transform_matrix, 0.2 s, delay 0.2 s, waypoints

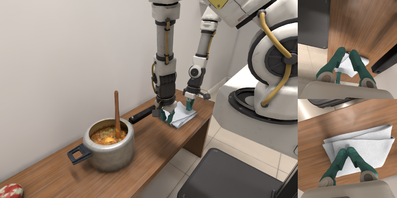R 349 -98 57, 0 16 -99, 0 99 16, 0. L 338 119 114, 0 -14 -99, 100 1 0, 9. Camera 54 533 488, 59 -64 -49, -74 -67 -1
right matrix: -1.000 -0.001 -0.002 0.349 -0.001 0.988 0.155 -0.098 0.001 0.155 -0.988 0.057; gripper: 0.000
left matrix: -0.008 1.000 0.000 0.338 0.991 0.008 -0.136 0.119 -0.136 -0.001 -0.991 0.114; gripper: 0.009

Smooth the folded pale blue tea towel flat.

right matrix: -1.000 0.000 -0.002 0.350 -0.001 0.988 0.155 -0.098 0.002 0.155 -0.988 0.056
left matrix: -0.004 1.000 -0.001 0.342 0.985 0.003 -0.171 0.039 -0.171 -0.001 -0.985 0.077; gripper: 0.005
